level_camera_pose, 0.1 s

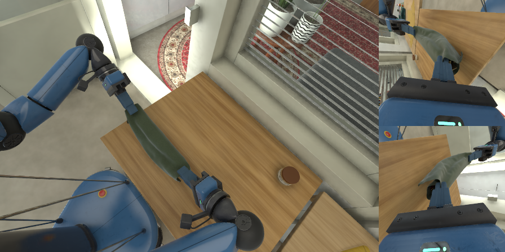R 37 563 120, -55 54 64, -26 -84 48, 2. L -137 564 323, 54 54 -64, -44 83 33, 2. Base. Camera 679, 9 90 43, 100 -9 0
R509641280445554564474416548002 L466641331554554436456583533002 B500500500

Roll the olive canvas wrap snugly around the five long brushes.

R510640280445554564476417550002 L466640331555554436454583531001
